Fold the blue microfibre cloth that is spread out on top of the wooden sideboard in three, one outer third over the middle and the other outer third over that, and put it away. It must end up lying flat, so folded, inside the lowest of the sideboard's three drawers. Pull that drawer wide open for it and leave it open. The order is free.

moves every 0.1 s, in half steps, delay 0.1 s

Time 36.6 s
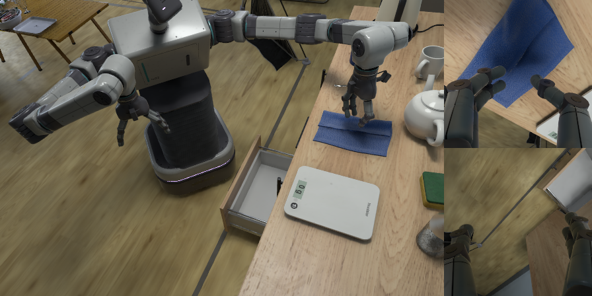C549 R415675422500600500593500536126t500425646i512574647m488574647e330656427 L578675424503600492538492408035t500527645i512475646m488475647e555650515

L488484481501404498500
L488486481500402500500
L489490482500400500500
L489490482500402500500
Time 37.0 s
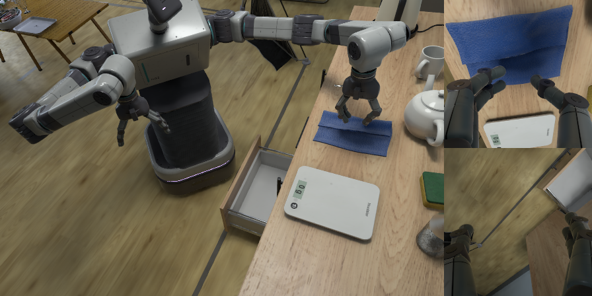C549 R415675422500600500593500536126t500425646i512574647m488574647e330656427 L576673420507600496589492455035t500527645i512475646m488475647e552647509

L489490482498402499500
L490492485499402497500
L493496489501400498500
L494496490500400500500
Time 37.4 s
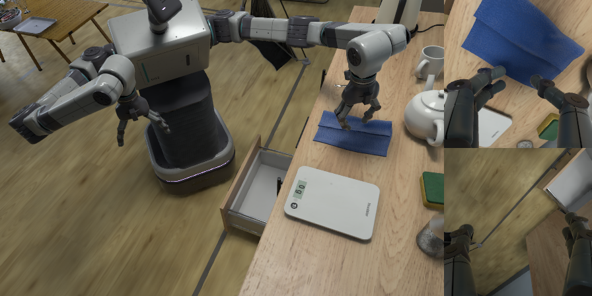C549 R415675422500600500593500536126t500425646i512574647m488574647e330656427 L574672416508600502597491524035t500527645i512475646m488475647e546644502

L493496492500402500500
L492496493500408500500
L493498496500428500500
L494498499498450499500
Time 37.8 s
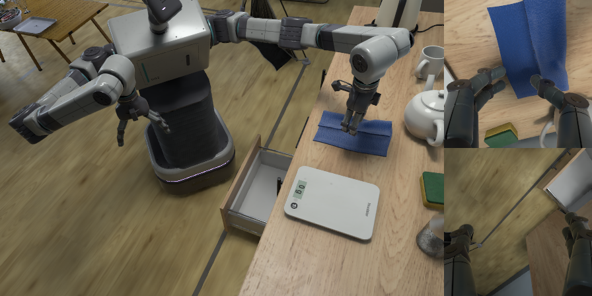C549 R415675422500600500593500536126t500425646i512574647m488574647e330656427 L573671414505600508558491581035t500527645i512475646m488475647e538641494

L496498502499474497500
hold
L497498505500500500500
hold
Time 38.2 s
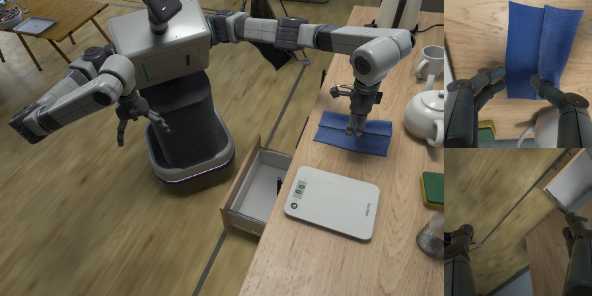C549 R415675422500600500593500536126t500425646i512574647m488574647e330656427 L573671413504600509537491592035t500527645i512475646m488475647e536639492

hold
hold
hold
L495498509
L494498510
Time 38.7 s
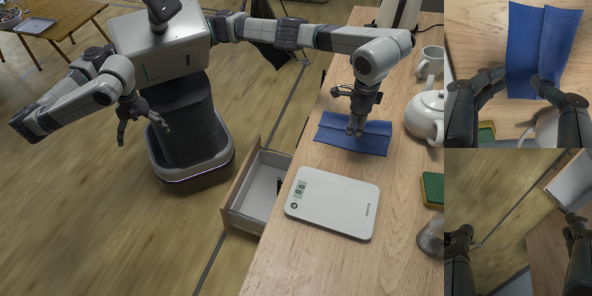C549 R415675422500600500593500536126t500425646i512574647m488574647e330656427 L573671413503600509538491592035t500527645i512475646m488475647e535639492

L495498509
hold
hold
hold
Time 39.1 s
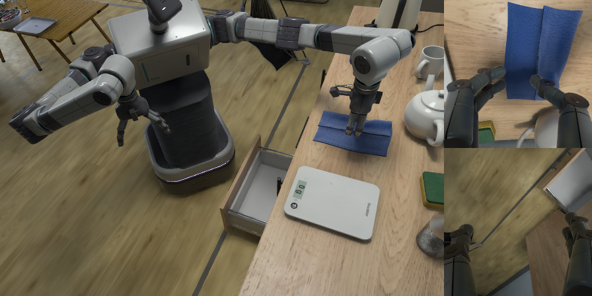C549 R415675422500600500593500536126t500425646i512574647m488574647e330656427 L573671413503600509538491592035t500527645i512475646m488475647e537640493

L495510504
L495526502
L495550497500502500500
L495566493500504500500
L494566494
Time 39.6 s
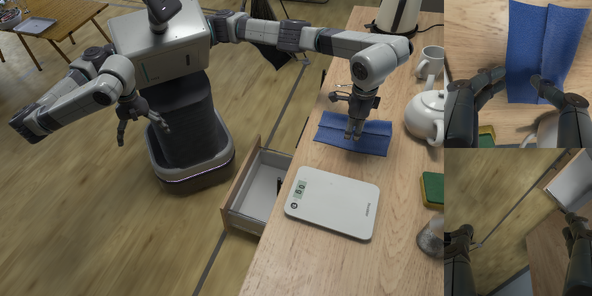C549 R415675422500600500593500536126t500425646i512574647m488574647e330656427 L573677412503600509538491592035t500527645i512475646m488475647e538643493

L495552497
L496534502
L497524505
L497516505
